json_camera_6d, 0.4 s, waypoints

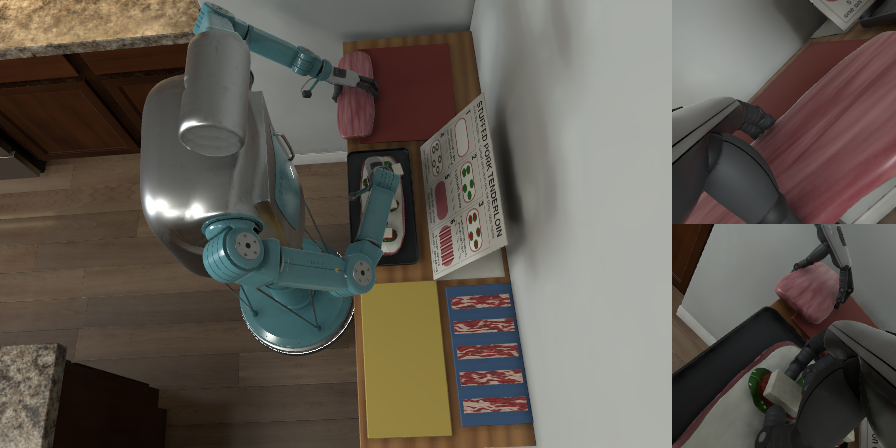R 113 -124 1649, 9 38 92, -12 -91 39, 17, tips 17 24 107, 17 68 108, 7 45 63. L 67 -407 1798, 36 38 85, -93 9 36, 96, tips 16 21 118, 22 -111 121, 2 -106 122. Base. Camera 2367, -9 -38 -92
{"right": {"position": [0.113, -0.124, 1.649], "rotation": [-0.988, 0.146, 0.040, -0.119, -0.914, 0.388], "gripper": 0.017, "thumb": [0.017, 0.024, 0.107], "index": [0.017, 0.068, 0.108], "middle": [0.007, 0.045, 0.063]}, "left": {"position": [0.067, -0.407, 1.798], "rotation": [-0.060, 0.920, -0.387, -0.929, 0.090, 0.358], "gripper": 0.096, "thumb": [0.016, 0.021, 0.118], "index": [0.022, -0.111, 0.121], "middle": [0.002, -0.106, 0.122]}, "base": [0.000, 0.000, 0.000]}

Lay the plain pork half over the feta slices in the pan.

{"right": {"position": [0.113, -0.123, 1.649], "rotation": [-0.988, 0.146, 0.040, -0.119, -0.914, 0.389], "gripper": 0.018, "thumb": [0.017, 0.023, 0.107], "index": [0.017, 0.069, 0.108], "middle": [0.007, 0.045, 0.063]}, "left": {"position": [0.066, -0.408, 1.796], "rotation": [-0.060, 0.921, -0.386, -0.930, 0.089, 0.357], "gripper": 0.096, "thumb": [0.015, 0.017, 0.120], "index": [0.022, -0.108, 0.122], "middle": [0.003, -0.095, 0.123]}, "base": [0.000, -0.001, 0.000]}
